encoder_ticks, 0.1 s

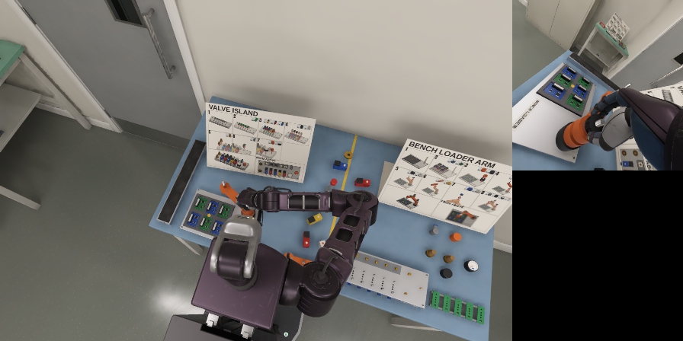R joints 65 23 -103 120 37 -51 36, 316 95 957, 0 0 -100, 26 96 0, 25, tips 9 22 104, 21 58 105, 5 61 105, -8 35 48, -18 33 44. Torso joints 802. Base. Camera -8 -71 2076, 39 14 -91, 27 -96 -3
2785,2314,871,3419,2471,1470,2456,25,9,22,104,21,58,105,5,61,105,-8,35,48,-18,33,44,802,0,0,2048

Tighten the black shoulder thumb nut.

2787,2313,869,3423,2451,1459,2495,10,19,57,87,18,39,98,4,41,97,-8,35,47,-18,34,43,803,0,0,2048
